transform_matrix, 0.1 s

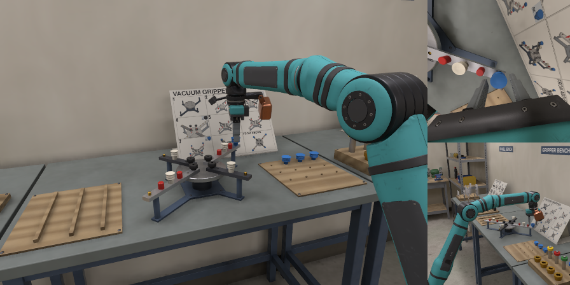R 895 36 107, 0 0 -100, 93 -37 0, 47. Camera -25 487 412, 89 -35 -30, -37 -93 -2
matrix: 0.365 0.931 -0.001 0.895 0.931 -0.365 -0.002 0.036 -0.002 0.000 -1.000 0.107; gripper: 0.047

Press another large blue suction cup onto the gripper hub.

matrix: 0.374 0.928 -0.002 0.882 0.928 -0.374 -0.002 0.011 -0.003 -0.001 -1.000 0.121
